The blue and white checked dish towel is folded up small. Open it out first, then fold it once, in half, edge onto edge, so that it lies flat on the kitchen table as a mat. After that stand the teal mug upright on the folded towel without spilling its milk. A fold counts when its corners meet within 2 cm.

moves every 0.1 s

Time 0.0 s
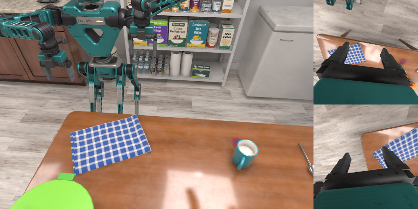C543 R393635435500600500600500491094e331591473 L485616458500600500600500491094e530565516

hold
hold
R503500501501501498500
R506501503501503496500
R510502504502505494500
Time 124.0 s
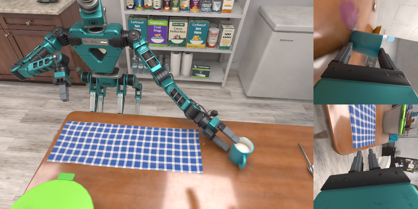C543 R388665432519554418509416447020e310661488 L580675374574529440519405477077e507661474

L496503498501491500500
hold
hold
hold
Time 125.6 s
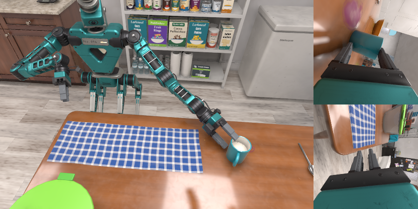C543 R388665432519554418509416447020e310661489 L579675377561529426523405481077e513668483

L502502504500510501500
L502503503500510501500
L502503503500510501500
L502503504501510501500
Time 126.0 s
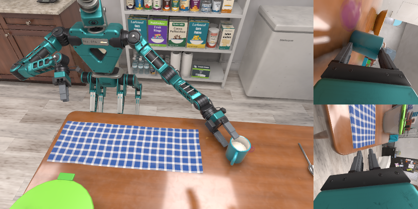C543 R388665432519554418509416447020e310661489 L580675379549529418520405478077e519668489

L503503504501510501500
L503503503500510501500
L503503503500510501500
L503503504501510501500
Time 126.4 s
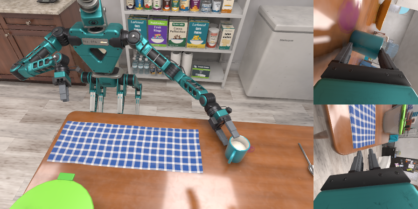C543 R388665432519554418509416447020e310661489 L581675380535529411516404475077e524664492

L504503504501510501500
L503503503501510501500
hold
hold
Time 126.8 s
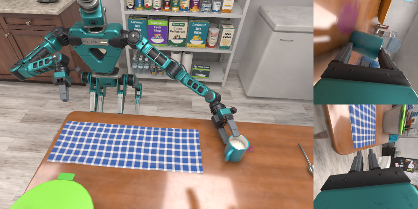C543 R388665432519554418509416447020e310661489 L581675381525529408514405473077e525661492

L501503500500500500500
hold
L501503500501500501500
hold
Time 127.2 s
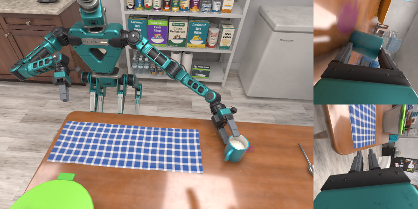C543 R388665432519554418509416447020e310661489 L581675381524529408513405473077e525661492

hold
L500503500501501499500
L498503500501502497500
L497503500502502496500
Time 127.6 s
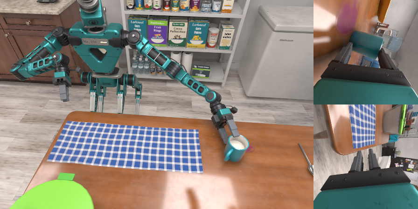C543 R388665432519554418509416447020e310661488 L581675381524529407510404473077e525661492

L496502499502503496500
L496502499502503495500
L496502500502502496500
L496502500502497498500
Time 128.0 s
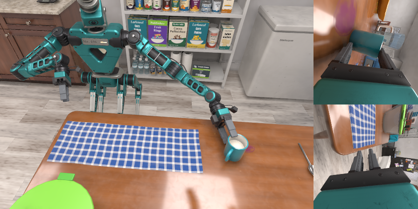C543 R388665432519554418509416447020e310661489 L580675381524530407504405470077e526662493

L496503500501491499500
L495503500500489499500
L494503500501490499500
L494502500501490500500
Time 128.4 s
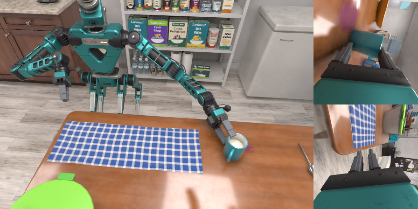C543 R388665432519554418509416447020e310661489 L578675382538530412507405471077e527665496

L495503499501489500500
L496502499501488500500
L495502500501488500500
L495502500500489499500
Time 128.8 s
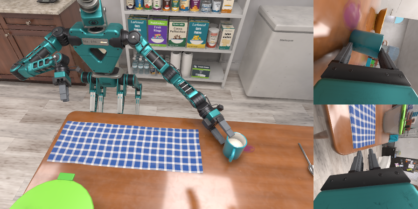C543 R388665432519554418509416447020e310661488 L577676382553530421512405472077e522670494

L496502499500489499500
L496502499501488500500
L495502499501488500500
L495502498501489500500
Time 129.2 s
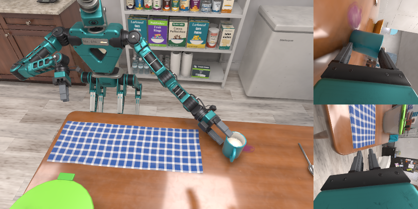C543 R388665432519554418509416447020e310661488 L575675382566530431517405475077e515673488

L495502498501489500500
L495502498501488500500
L495502498500488500500
L496502498500489500500
